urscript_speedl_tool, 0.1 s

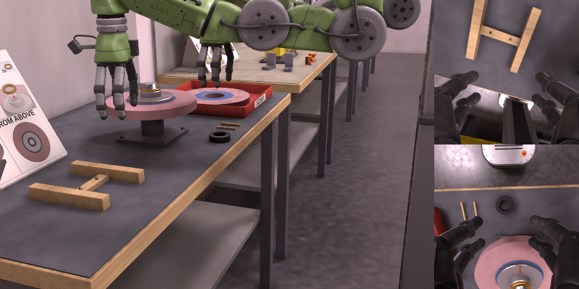R -7 267 1308, -1 100 0, -37 0 -93, 65, tips 19 -41 146, 18 40 146, -18 41 147, -18 -41 146. L -207 258 1005, 0 100 0, 8 0 100, 80, tips 18 48 147, 18 -48 147, -18 -48 147, -18 48 147. Base. Camera 439, -1 33 95, 100 2 0

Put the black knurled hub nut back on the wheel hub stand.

speedl(in_tool([0.008, -0.006, 0.148, 0.00, 0.00, 0.00]), a=5) # right
rq_move(123) # right
set_thumb([0.000, 0.000, 0.000]) # right
set_index([0.000, 0.000, 0.000]) # right
set_middle([0.000, 0.000, 0.000]) # right
set_ring([0.000, 0.000, 0.000]) # right
speedl(in_tool([0.000, 0.000, 0.000, 0.00, 0.00, 0.00]), a=5) # left
rq_move(94) # left
set_thumb([0.000, 0.000, 0.000]) # left
set_index([0.000, 0.000, 0.000]) # left
set_middle([0.000, 0.000, 0.000]) # left
set_ring([0.000, 0.000, 0.000]) # left
set_base([0.000, 0.000, 0.00])
